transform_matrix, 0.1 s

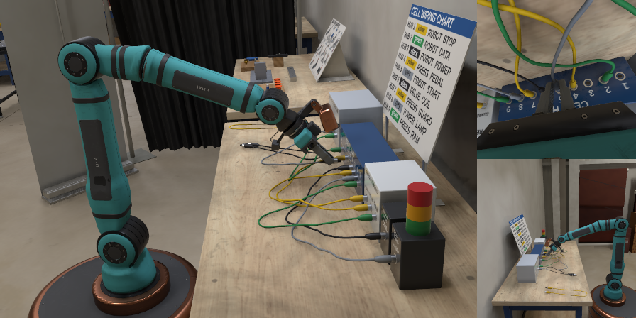R 729 -17 65, 68 3 -74, -4 100 0, 13. Base. Camera 674 -1350 608, -14 92 -37, 99 12 -8
matrix: -0.735 -0.041 0.676 0.729 -0.028 0.999 0.031 -0.017 -0.677 0.004 -0.736 0.065; gripper: 0.013
base: 0.000 0.000 0.000

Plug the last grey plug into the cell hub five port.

matrix: -0.730 -0.087 0.678 0.748 -0.063 0.996 0.061 -0.020 -0.680 0.002 -0.733 0.057; gripper: 0.000
